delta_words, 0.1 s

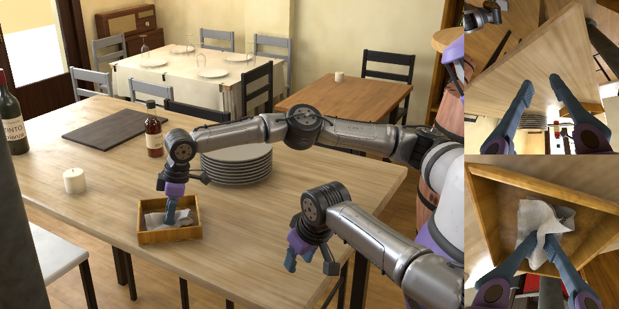R -184 688 1037, -21 98 -3, 13 0 -99, 8. L 123 642 797, -15 91 40, -82 11 -56, 30. Camera 711, -1 44 90, 100 3 0

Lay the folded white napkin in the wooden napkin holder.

R down 3 near 3 tipaway 0 open 34 L left 1
